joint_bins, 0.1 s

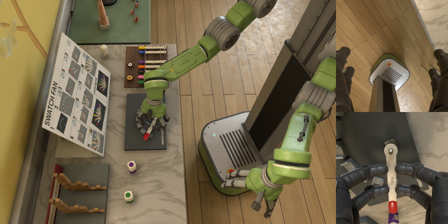R joints -19 7 44 38 155 98 30, 561 -15 841, 10 11 -99, -75 66 0, 8, tips 18 -12 130, 18 12 131, -18 12 131, -18 -12 131. L joints 38 -38 86 69 62 -142 149, 386 397 1014, 16 -2 -99, 61 -79 12, 126, tips 18 74 147, 18 -74 147, -18 -74 147, -18 74 147. Torso joints 790. Base. Camera 704 535 1898, -18 -48 -86, -95 32 2

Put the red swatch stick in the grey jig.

128 128 127 128 128 127 128 0 128 128 128 128 128 128 128 128 128 128 128 128 128 128 128 128 128 128 128 255 128 128 128 128 128 128 128 128 128 128 128 128 128 128 128 128
